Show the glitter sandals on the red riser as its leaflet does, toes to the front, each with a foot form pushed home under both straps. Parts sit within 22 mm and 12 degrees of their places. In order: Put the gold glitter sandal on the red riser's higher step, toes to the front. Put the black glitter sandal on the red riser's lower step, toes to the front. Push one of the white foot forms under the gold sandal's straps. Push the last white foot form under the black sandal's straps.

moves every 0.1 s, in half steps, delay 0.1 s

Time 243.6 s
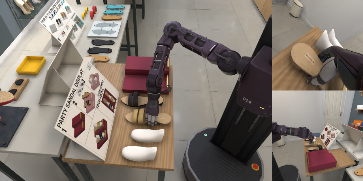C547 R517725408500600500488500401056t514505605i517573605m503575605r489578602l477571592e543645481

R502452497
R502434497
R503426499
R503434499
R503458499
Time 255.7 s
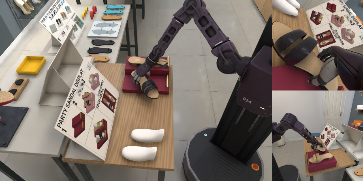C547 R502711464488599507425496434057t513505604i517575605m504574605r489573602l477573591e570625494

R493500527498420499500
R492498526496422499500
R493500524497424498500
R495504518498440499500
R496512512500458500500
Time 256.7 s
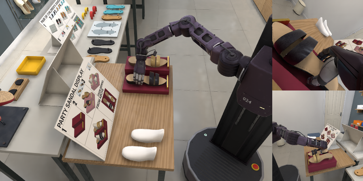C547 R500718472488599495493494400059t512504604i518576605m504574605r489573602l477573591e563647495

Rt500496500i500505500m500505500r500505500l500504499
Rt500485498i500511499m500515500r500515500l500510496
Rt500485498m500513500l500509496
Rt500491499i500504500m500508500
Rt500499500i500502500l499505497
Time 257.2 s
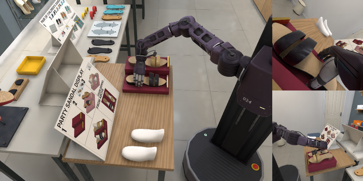C547 R500718472488599495493494400080t512488603i518588604m504589605r489588602l477584588e563647495

Rr500501500
R502478497e508496503
R502450494e515486506
R509442462501502498500t500501500e520474506
R518458420505502496500e509468501
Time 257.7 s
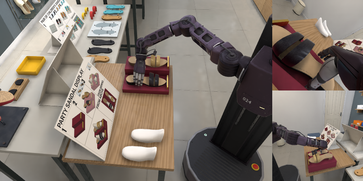C547 R500712472488599495493494400080t512489603i518589604m504590606r489590602l477585587e566644496

R519480416506500495500e499464494
R511492449e486464488
Re481464485
R501500498e484464484
Re483466483
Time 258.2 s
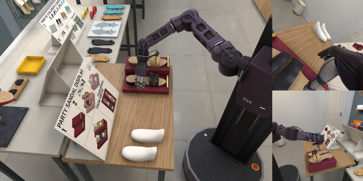C547 R502709460490600498492498400080t512490603i518589604m504590606r489590602l477585587e564635494

R502498494t500505502i500497501m500496500r500497500l500496502e485466483
R510494458503502499500t500508502i500492501m500498500r500494500l500498501e484466481
R520488412505502496500t500516502i500495501m500498500
R529484377507502493500t500506500m500496500r500496500l500498501
R531484366510502492500r500496500
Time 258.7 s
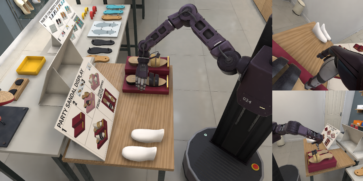C547 R505707450492600500492500400069t513501605i517580607m504587605r489584602l477581589e560626489

R533484365510502492500t500498499i500503498m500496499r500496500
R531484366507502493500m500496500r500497500
R530484365507502493500i500503498m500495500
R530484365507502493500i500503498
R530486365507502493500t500510501i500502499
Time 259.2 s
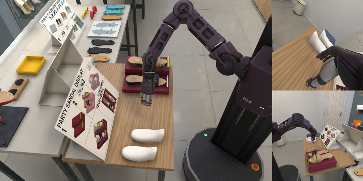C547 R512704420498600509490508401066t513500604i517579607m504579605r489580602l477580590e547615473

R530488365507502493500t500499500i500506498
R530492365507502493500i501504498
R529496370506502495500i501504498
R524502391505500496500t500498500i500503498
R519508416502500497500i500503498
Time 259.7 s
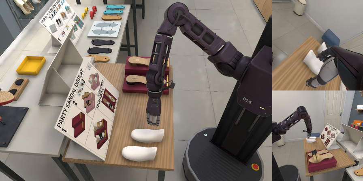C547 R519702389504599516489516402066t513500604i518579607m504578605r489580602l477580590e537605442

R511508452501500498500i500503498
R504504481t500504500i500506498m500499500
Rt501514501i500501500m500496500
Rt501524499i500495501m500494500
Rt500495500i500503499m500502500
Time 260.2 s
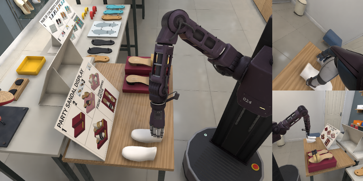C547 R521704381505598517490518402057t513508605i517580607m504576605r489580602l477580590e536605435

Ri500500498
hold
hold
R502498501
R502496501
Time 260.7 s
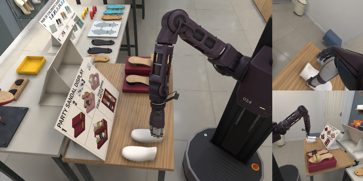C547 R521704381505598517490517402065t513500605i517579605m504579605r489580602l477580590e536605435

R503496499
R501498498
R501518498
R501546498
R503568499
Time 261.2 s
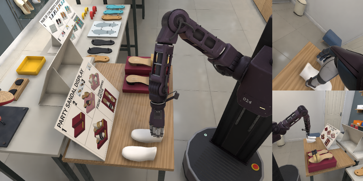C547 R521705381505598517490517402066t513500605i517579605m504579605r489580602l477580590e534607434

R503574499
R503564499
R503550499t500501499i500496500m500496500r500497500l500497501
R500530500t500510499i500488500m500488500r500489500l500489502
R501514498t500511500i500488500m500488500r500489500
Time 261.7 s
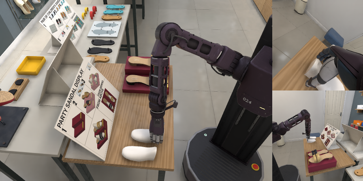C547 R521720381505598517490518402062t513501605i517576605m504576605r489577602l477577591e528616429

R503504499t500512500i500488500m500488500r500489500l500487500
Rt500511500i500488500m500488500r500488500l500489500
Rt500510500i500495500m500495500r500489500l500496500
Rt500508499m500500499r500499499l500498500
Rt500522496i500493498m500498498r501497499
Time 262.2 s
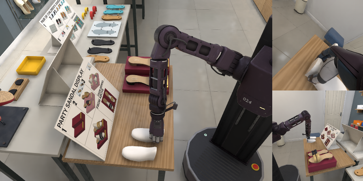C547 R521721381505598517490517402039t513510605i517562606m504562606r489562603l477562592e528617429

Rt501532491i500486496m500494498r501496499
Ri500484496m500492498r501496499
Rt501532490i500481495m500489497l500496500
R500492500
R502480501m500490498r500496499l500499500
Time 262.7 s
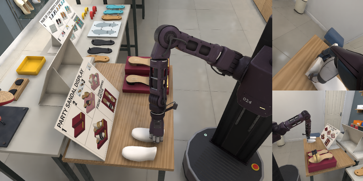C547 R521721381505598517490517402036t514514605i518563605m504563605r490564602l477560592e528616429

R503456499l500499500
R503436499
R501428498500500500500
R503430499t500531490l500498500e529462532
R503454499
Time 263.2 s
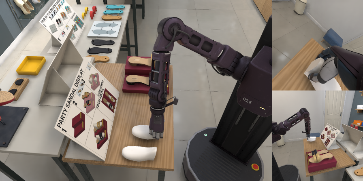C547 R521709381505598516490517402036t514514605i518563605m503563606r490563602l477558592e534608434

R500476500
hold
R501498498
hold
R500498507500494500500
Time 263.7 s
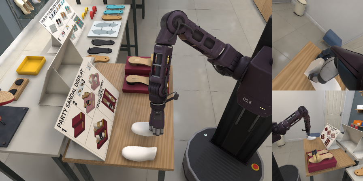C547 R521705381506598517490517402036t513514605i518563605m503563606r490563602l477557592e535606435

R492496526500480500500
R482492551500462500500
R472488576500444500500
R466484591500432500500
R464482602500424500500
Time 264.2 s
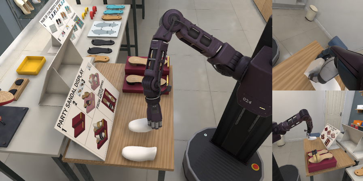C547 R516703393500599517521517404036t513514605i518563605m503563606r490564602l477557592e534617454

R465482604500422500500
R465484604500422500500
R464484602501422498500
R463484603501422498500e501506506
R463482603503422499500e499478484
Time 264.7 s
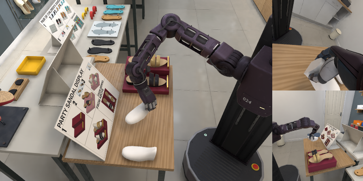C547 R507699418491599513574515435036t513514605i518563605m503563606r490564602l477557592e536628467

R464482602503424499500e497456466
R466482603503422499500m501489496r500497500e493438439
R463484606503422499500e490426413
R463482603503422499500e488436402
R461482602503422499500e486460415
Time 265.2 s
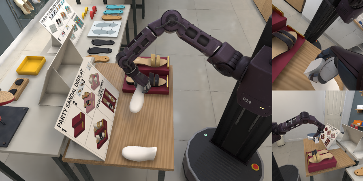C547 R498696442486599505598514490036t512514605i518563605m504563605r490564602l477557592e535615453

R461482602503420499500e489484446
R463484603502422501500e492496470
R465484604502422501500e494500481
R463484606504422501500e498502496
R463484603504422501500e502506518
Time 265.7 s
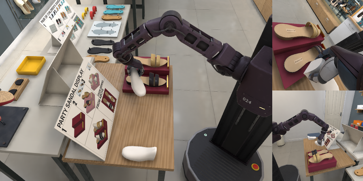C547 R489693466486599497586514550036t512514605i518563605m504563605r490564602l477557592e533613446

R465486604504422501500e508508537
R465486604502420501500e514508546
R467486604502420501500
R469488602503422502500t503531490i499481495
R472492597503426502500
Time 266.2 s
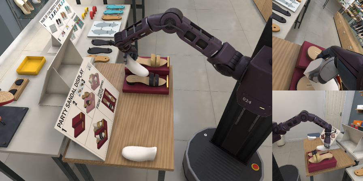C547 R481690490491599490540513591036t512514604i518563605m504563605r490564602l477557592e537615457

R477496586503432502500
R487500569503446502500
R497504547503464502500
R501502520502482501500
hold
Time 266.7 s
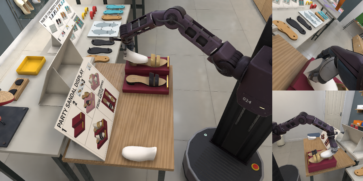C547 R479691505494599488503513599036t513514605i518563605m504562605r490563602l477557592e541617466

hold
R501498498
hold
R514502497503500492500
R531508494506500485500
R550512491505500482500
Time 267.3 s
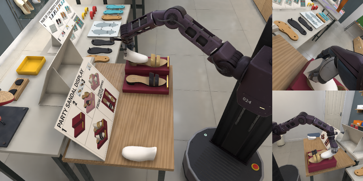C547 R480691505497599489503511599036t513514605i518563605m504562605r490563602l477557592e540617465

R562512491
R567512490
R566510492
R564510491
R561510493
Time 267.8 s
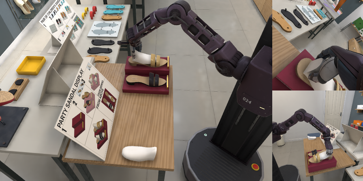C547 R494695503503600491503509600036t513514605i518563605m504562605r490563602l477557592e545608463

R552508495
R541504494
R531502494
R525502495t502527492i499483496m500491497e500490490
R517500497t501512498i499493499m500496499r500499500e498496492
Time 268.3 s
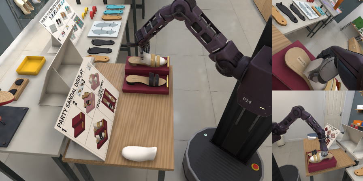C547 R504696502503600491503509600036t513514605i518563605m504562605r490563602l477557592e548603461

Rt500499500i500501500m500501500r500501500l500501500e496500495
R504498498t499497500i500503500m500503500r500503500l500503500
R501498498t499496500i500505500m500505500r500505500l500505500
Rt499487499i500514500m500513500r500513500l499517500
Rt499487500m500513500r500513500l499520498
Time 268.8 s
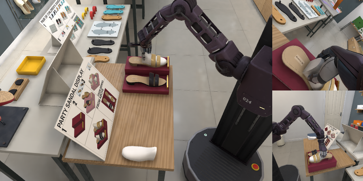C547 R506696502503599491503509600045t513510605i517568606m504567605r490568602l477561592e547603460

Rt499492500
Ri500502500m499504500
R501496498
R501472498l500502499
R502440497
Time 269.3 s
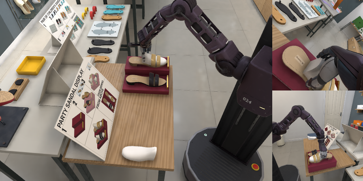C547 R505696502504599490504509599067t512499605i518579606m503579606r490579602l477578590e548602460

R503408478501488498500t500501500
R503396453501472498500
R503410417501452498500e574440491
R504436389502434497500e592464536
R504466374502424497500e586492566
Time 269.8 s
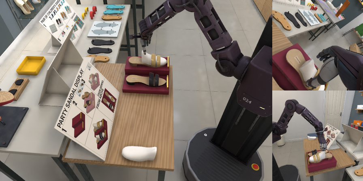C547 R506677492506600492483509598066t512500605i518579606m503579606r490579602l477578591e563590459

R504484371504420498500e563512570
R503498369503420499500e535526563
R502508363503418499500e513544565
R504516364503418499500e491562566
R504522364503418499500e471568556
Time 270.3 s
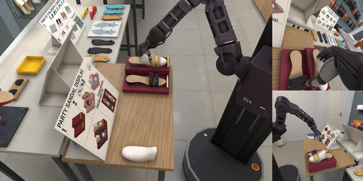C547 R507674462510600502427506568066t512500605i518579606m503579606r490579602l477578591e572596474

R505524365503420499500e457554531
R505526365503420499500
R506530364503418499500
R507536366502420501500
R507538366502420501500
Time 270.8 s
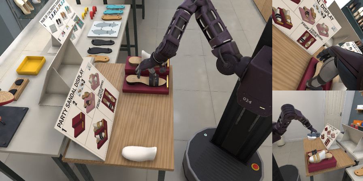C547 R508680431505599511401504510066t512500605i518579606m503579606r490579602l477578591e559607477

R506540364501418503500
R507540366501420503500
R508542369501420503500e421564460
R509544368501420503500e423558447
R508546369501420503500e432536429
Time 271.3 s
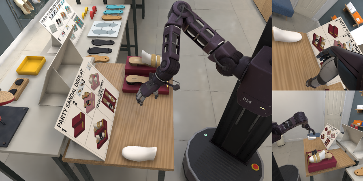C547 R509689401495599514415503447066t512500605i518579606m503579606r490579602l477578591e540620468

R506548368499420502500e440512410
R506550368498418503500e449494394
R507548374498420503500e458488381
R507546384496426502500
R506540402497440501500
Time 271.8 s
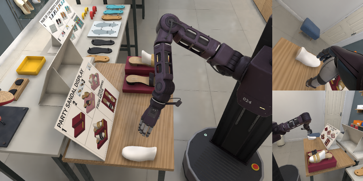C547 R510699371485598508464502407066t512500605i518579606m503579606r490579602l477578591e529618442

R504530427497456501500
R504518459497474501500
R501508484
hold
hold
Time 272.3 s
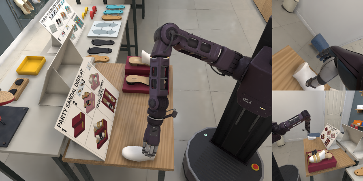C547 R510704358483598502490500400066t512500605i518579606m503579606r490579602l477578591e528616429

hold
R503524499
R503548499
R501570503
R499570502
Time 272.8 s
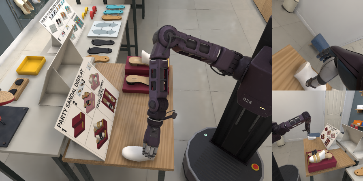C547 R510710358483599502490500401066t512500605i518579606m503579606r490579602l477578591e525625431

R502560501
R503544499t500505500i500496500m500494500r500495500l500495501
R503526499t500511500i500490500m500488500r500489500l500488501
R503514499t500511500i500490500m500488500r500489500l500488500
R503504499t500511500i500490500m500488500r500489500l499492499
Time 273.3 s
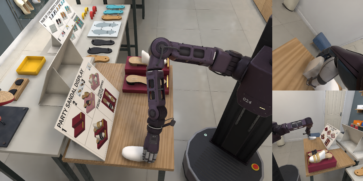C547 R510722358483599502490500401051t512507605i517572606m503570606r490571602l478568593e522635431

Rt500510500i500489500m500488500r500488500l499493499
Rt500502500i500489500m500497500r500499500
Rt501510498i500497499m500499498r500498499l500499500
Rt502524495i500493498m500497498r500497499
Rt503533491i500488497m501494498r500496499
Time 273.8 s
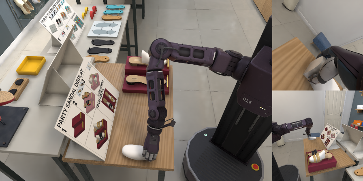C547 R510722358483599502490500401038t513512605i518564606m503563605r489564602l477560592e522635431

Rt502530492i500486497m501492498r500495499
R503498499t501531490i499482495m501488497l500497500
R503488499
R503474499i500482496
R501450498m500489497
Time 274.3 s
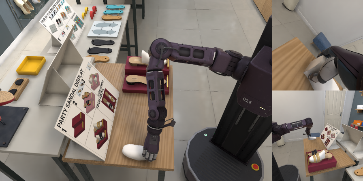C547 R510721358483599502490500401036t514514605i517564605m504563605r489563602l477559592e522633432

R503434499
R503428499
R503434499
R500456500
Rt500531490r501495499
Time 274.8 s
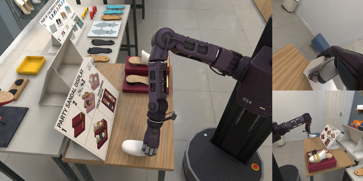C547 R510707358483599501490500401036t514514605i518564605m503563605r489563602l477558592e527619430

hold
hold
hold
R495494521500516500500
R487490544500534500500
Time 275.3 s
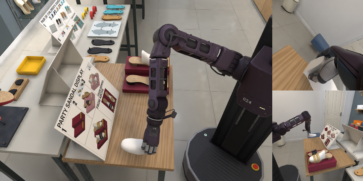C547 R510706358483599502490500401036t514514605i518564605m503563605r490563602l477558592e527618431

R475484575498556499500t499531490
R469482591498570499500
R467480601498578499500
R466482603499580497500
R466482603499578497500
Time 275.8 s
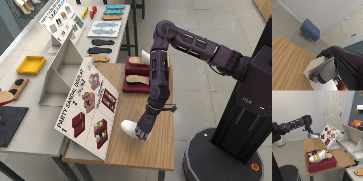C547 R503702378487599508443499418036t513514605i518564605m503563605r490564602l477558592e529628455

R463482603501580498500e523550576
R465484604500580500500e523562569
R463484606500580500500e524554560
R466486603498580499500e523512540
R466486603500580500500e522458518
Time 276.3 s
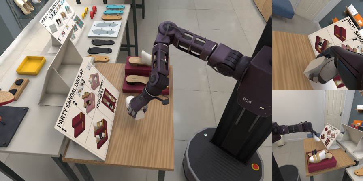C547 R495699402496599511405500467036t512514605i518564605m503563605r490564602l477558592e535639470

R465486607500580500500e522414496
R466486610502580501500e523400484
R466486610499580502500e519406472
R464488609499582502500e514424469
R465488607499580502500e508442467
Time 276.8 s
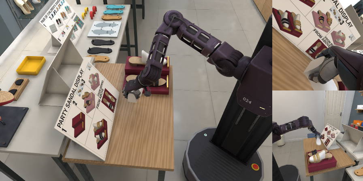C547 R487696427503599510405500531036t512514605i518564605m503563605r490564602l477558592e540620467

R466490605501580503500e500466471
R468492607501580503500e494476469
R469496605501580503500e487488467
R469500605501580503500e481500468
R472504604501580503500e474516470
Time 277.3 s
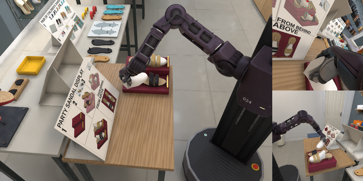C547 R480695451507600505443500582036t512514605i518564605m503563605r490564602l477558592e538614460

R476514602501578503500e469530474
R483522592501570503500e465540473
R493532570502554501500e469544481
R501536544502534501500e477540491
R504526519502516501500
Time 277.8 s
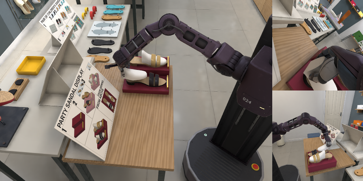C547 R475701472507600500494500600036t512514605i518564605m503563605r490564602l477558592e532622455

R504512508
Rt502532490i499483496r500495499
hold
hold
R522504496500502500500
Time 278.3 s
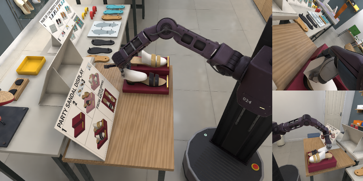C547 R475703474507600501499500600036t512514605i518564605m503563605r490564602l477558592e531624455

R543512493499506497500
R562514494
R567514495
R568512493
R568512493
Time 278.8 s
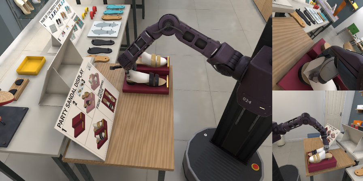C547 R486706473508600500502500600036t512514605i518564605m503563605r490564602l477558592e535618457

R563510493
R558508494
R545506495
R537502496
R527502497
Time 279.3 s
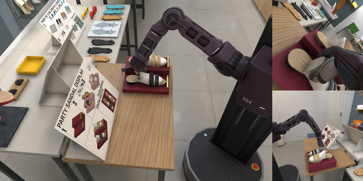C547 R499709472508600500502500600036t512514605i518564605m503563605r490564602l477558592e538612457

R524500497t501525494i500487498m501492498r500497500
Rt500509499i500496500m500497500r500499500
Rt500499500i500501500m500501500r500501500l500501500
Rt499497500i500503500m500503500r500503500l500504500
Rt499495499i500505499m500505499r500505500l500506500
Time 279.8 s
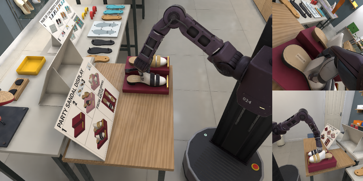C547 R503709471508600500502500600040t513512605i518565606m503564606r490565602l477559592e539611457

Rt499484499i500516499m500516499r500514500l500516500
R500500500t500487500i500512500m500513500l500515499
Rt500493500i500506500m500508500l500513497
hold
R501484498t500501500
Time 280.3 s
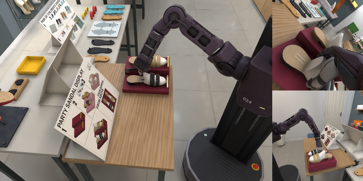C547 R503709472508600500502500600067t512499604i518579605m503579605r489579602l477576591e539611457

R501456498
R504426498
R508406496
R526404487t500490499i500510499m500511500r500509500l500510495e558440504
R553412473e568442510
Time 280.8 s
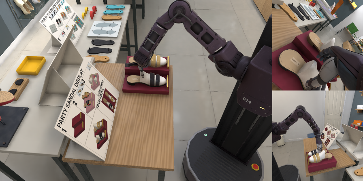C547 R503695471508600500502500600068t512499604i518579605m503579606r490580602l477578591e547601457

R578422461e578440510
R594432455i500502500r500504500l499504498e581450520
R587444458e574460517
R570458466l499502499e560476519
R544474479e536490518
